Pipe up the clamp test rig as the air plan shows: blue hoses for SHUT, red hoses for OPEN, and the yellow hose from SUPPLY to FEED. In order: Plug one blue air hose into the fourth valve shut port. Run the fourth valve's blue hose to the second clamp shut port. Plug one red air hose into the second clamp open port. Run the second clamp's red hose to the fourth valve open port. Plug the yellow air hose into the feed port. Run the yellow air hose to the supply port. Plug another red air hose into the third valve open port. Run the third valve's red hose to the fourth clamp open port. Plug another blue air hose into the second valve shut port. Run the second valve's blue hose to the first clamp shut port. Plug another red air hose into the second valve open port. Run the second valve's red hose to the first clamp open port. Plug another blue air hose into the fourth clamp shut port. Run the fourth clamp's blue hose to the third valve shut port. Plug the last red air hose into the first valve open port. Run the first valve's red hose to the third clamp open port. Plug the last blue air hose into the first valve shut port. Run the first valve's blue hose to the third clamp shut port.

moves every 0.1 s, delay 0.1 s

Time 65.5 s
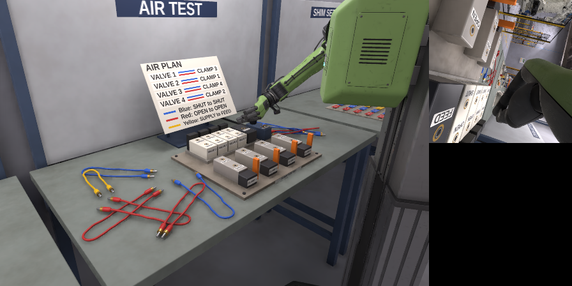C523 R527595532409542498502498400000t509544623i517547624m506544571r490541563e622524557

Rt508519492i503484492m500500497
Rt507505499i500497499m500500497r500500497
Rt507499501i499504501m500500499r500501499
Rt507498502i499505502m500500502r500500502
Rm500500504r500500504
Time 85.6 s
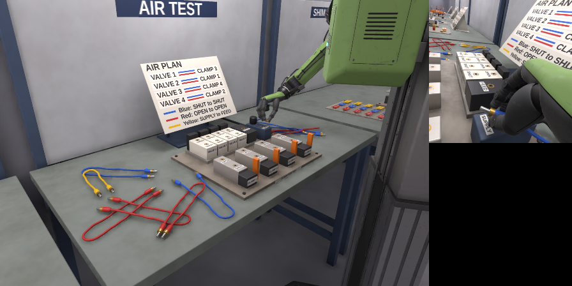C523 R558601559477586455405470491009t517532625i524556625m506556625r490542556e627514555

R500496498503494503500
R499496498503494503500
R499496498503494503500
R499497498503494503500
R499497498503494503500
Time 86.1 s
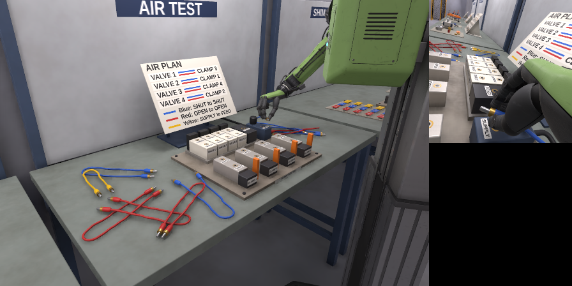C523 R558599559477588458409465478009t517532625i524556625m506556625r490542556e625512556

R499496498503495504500
R499496498504495504500
R499496498504495503500
R499496497503494503500
R499496497503494504500
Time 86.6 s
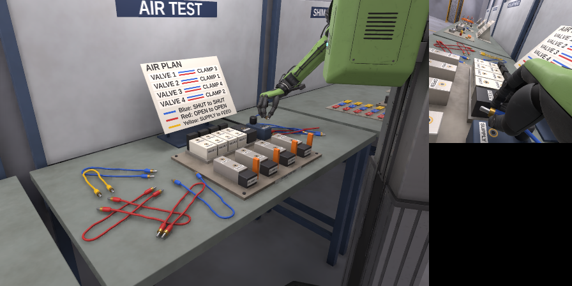C523 R557597558475589461414461467009t517532625i524556625m506556625r490542556e624511557

R499496498503494504500
R498497498503495504500
R498497497503495504500
R498496496503495504500
R498496497503494504500
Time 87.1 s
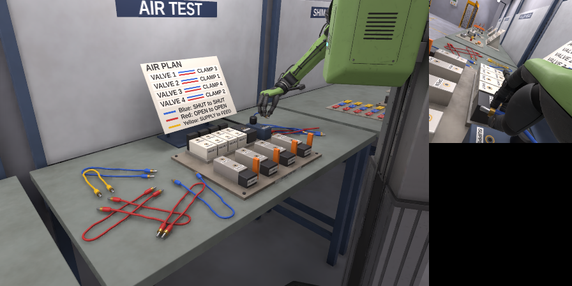C523 R556595557472589464421457456009t517532625i524556625m506556625r490542556e623510557

R497496497503495504500
R497496496503495504500
R497496496503495504500
R497497496503495504500
R497497496503495505500
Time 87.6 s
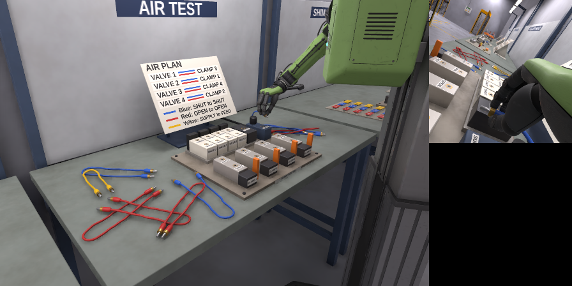C523 R555593555469589466429454446009t517532625i524556625m506556625r490542556e621509558

R497496496503495505500
R497496496503495504500
R497497496503496504500
R497497496502496504500
R497497497502497504500
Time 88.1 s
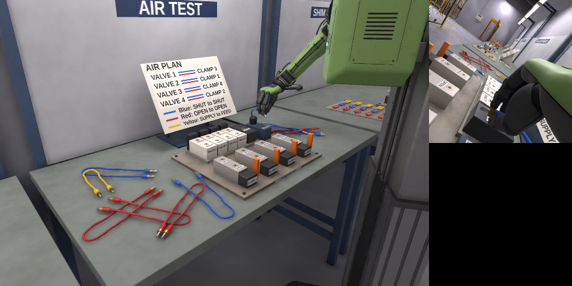C523 R553592553464588468438452438009t517532625i524556625m506556625r490542556e620508558

R497498498502498503500
R499499498501498502500
hold
R500500500
hold
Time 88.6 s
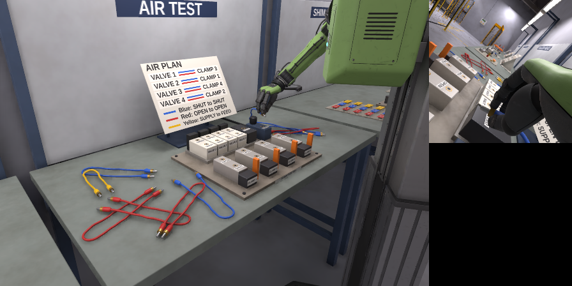C523 R552591552462587468443451435009t517532625i524556625m506556625r490542556e620508558

hold
hold
hold
hold
hold
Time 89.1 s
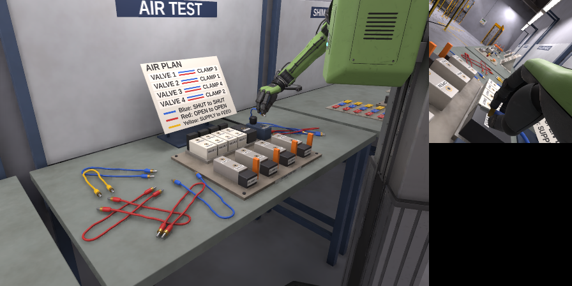C523 R552591552462587468442451435009t517532625i524556625m506556625r490542556e620508558

hold
hold
hold
hold
hold
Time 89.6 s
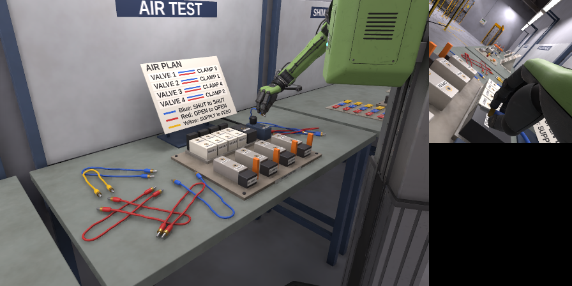C523 R552591552462587468442451435008t517532625i524556625m506556625r490542556e620508558

hold
hold
hold
hold
hold
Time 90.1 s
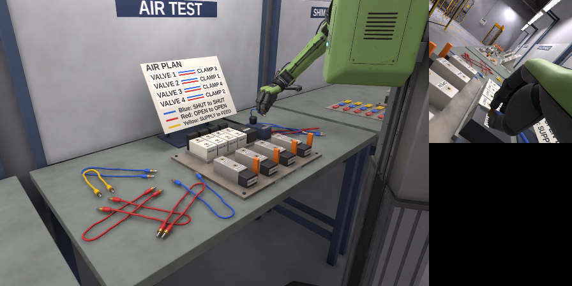C523 R552591552462587468442451435008t517532625i524556625m506555625r490542556e620508558

hold
hold
hold
hold
hold
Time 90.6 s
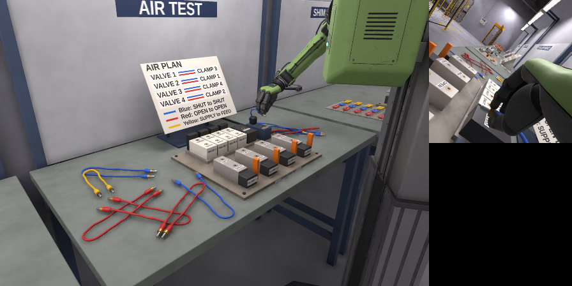C523 R552591552462587468442451435008t517532625i524556625m506555624r490542556e620508558

hold
hold
hold
hold
hold
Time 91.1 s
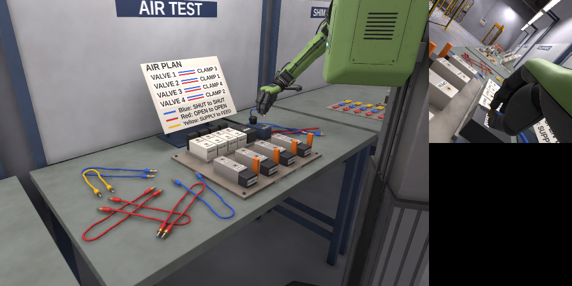C523 R552591552462587468442451435008t517532625i524556625m506555624r490542556e620508558

hold
hold
hold
hold
hold
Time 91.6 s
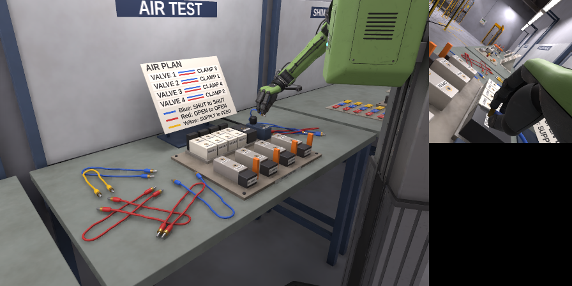C523 R552591552462587468442451435008t517532625i524556625m506555624r490542556e620508558

hold
hold
hold
hold
hold
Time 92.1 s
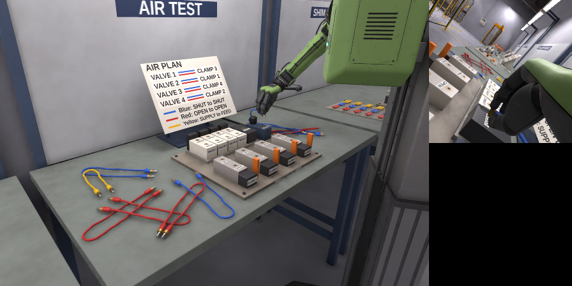C523 R552591552462587468442451435008t517533625i524555625m506555624r490542556e620508558

Rt500514496i498492498m500496499r500501500
Rt499506498i499497499
R499500500500500500500t499506498i499496499m500499500
Rt498498502i501499501m500499502r500497510
Rt499498502
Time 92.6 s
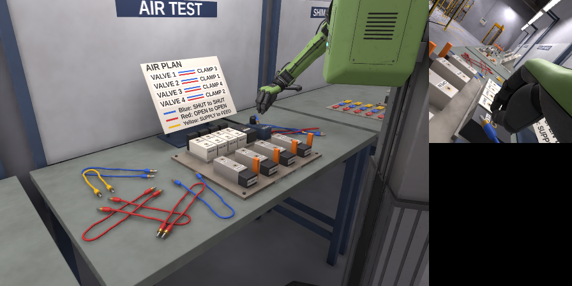C523 R552591552462587468442451435000t516542622i523551624m506551623r490543556e620508558

Rt499499502
Rt500503501
Rt500503499i499498499m500498499
Rt501510496i498495498m500495497r500500498
Rt501516493i497492497m499492496r500500497
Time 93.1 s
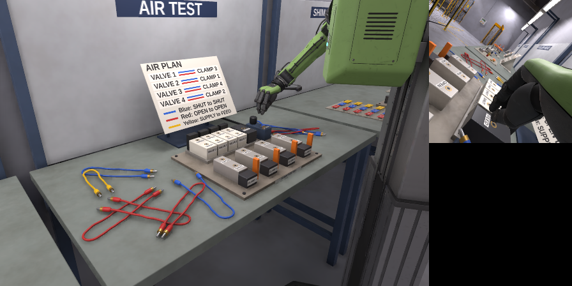C523 R552591552462587468442451435000t515541624i524551625m506550625r490540566e620508558

Rt502516493i498492496r500500497
Ri498492497r500500497
Rr500500497
Rt502514495r500500497
Rr500501497
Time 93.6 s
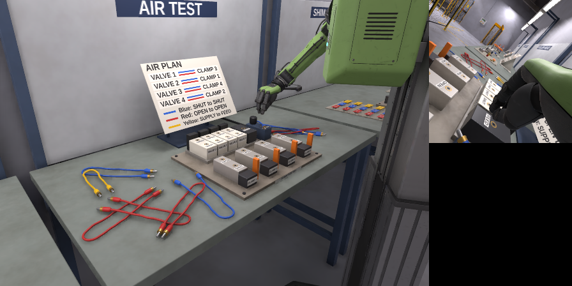C523 R552591552462587468442451435000t515544623i524550625m505549624r490540561e620508558

Rr500501497
Rt502514494r500501497
Rr500501498
hold
R500498500r500501499
R500492500r500501499e500492500
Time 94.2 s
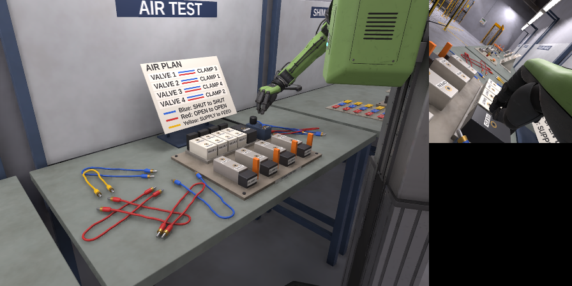C523 R552591552462587468442451435000t515544623i524550625m505549624r490542557e620508558

R500486499e500485500
R500484499e500483500
R501490499
hold
hold
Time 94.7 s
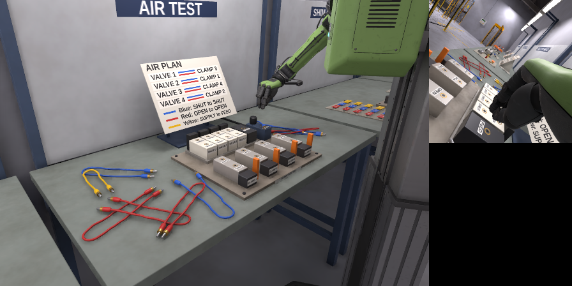C523 R552585552462587468442451435000t515544623i524550625m505549624r490543556e620502558

hold
hold
Rm500495497
Rt502511495i499496498m500496498
Rt500496501i500512503m500490489r500500501
Rt500477504i499532504m500487471r500499503
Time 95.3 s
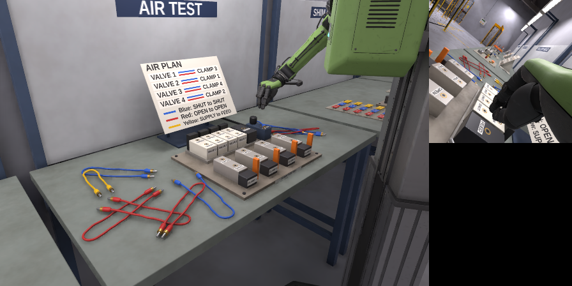C523 R552585552462587468442451435000t515543623i524551625m505549624r490543556e620502558

Rt498458503i493548500m501492457r500497506
Rt498458500i493540496m501503462r500498507
Rt500469497i494523495r500498507
Rt501480496i497511497r500500505
hold
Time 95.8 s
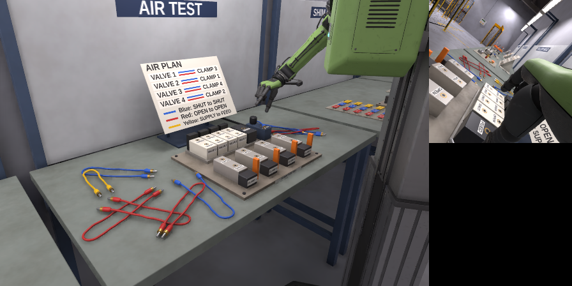C523 R552585552462587468442451435060t515496625i517599626m506543575r490540565e620502558

Ri499505498m500501499
hold
hold
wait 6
R500500500499501499500t500513502i500486502
R500501501498502497500t500517502i500482502
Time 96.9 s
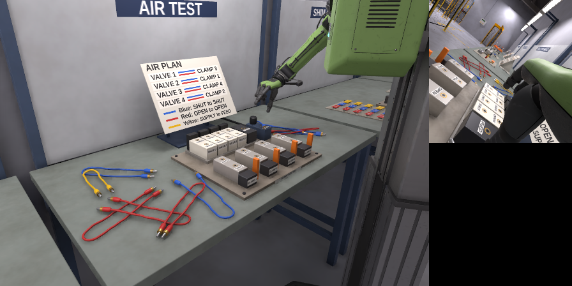C523 R552585552462587468442451435072t515488623i516605624m506544574r490540566e620502558

R501502502498503496500t500515501i500484501
R501502502497504496500t500510500i500488500
R501502502496506495500t500510500i500489500
R502502502495506494500t500512500i500488500
R502503503494507493500t500510500i500488500
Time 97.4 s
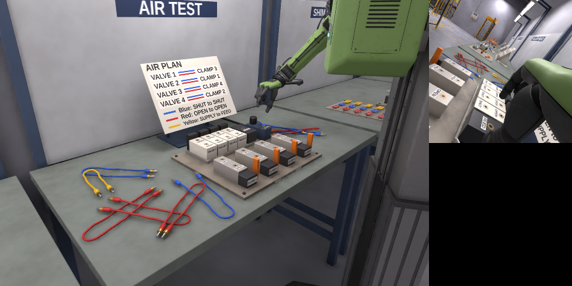C523 R553586553467588466433452443037t515510625i516580626m506544574r490540566e621503558

R502504504494509492500t500509500i500495500
R502504505493510491500t500505500
R503504505492511490500t500503499i500494499r500500499
R503505505492511490500t500502500i499497500r500500499
R504505505492511491500t500504499i500497499
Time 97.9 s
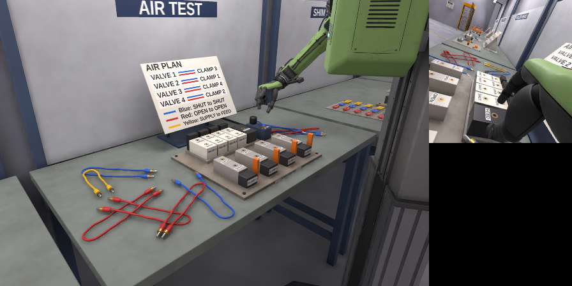C523 R555589555475588459417459463021t515521624i516570625m506544574r490540566e622504558

R504505505492511491500t501511498i501492498m500500498r500500498
R503505505492511491500t500502500i500498500m500500501r500500501
R503505504491511492500t500506499i500494499m500500499r500500499
R503505504491512492500t499496501i499505501m500500501r500500501
R503505505491512492500r500500501
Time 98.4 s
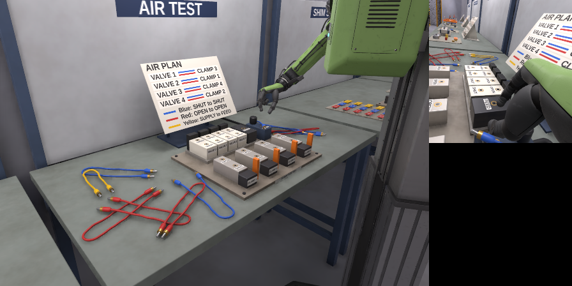C523 R557591558479584450406469488012t516528624i516564624m506544573r490540565e624506556

R504505505492511492500m500500501
R504505505492511492500
R504505505491511493500
R503504505492511493500
R503504504493510494500
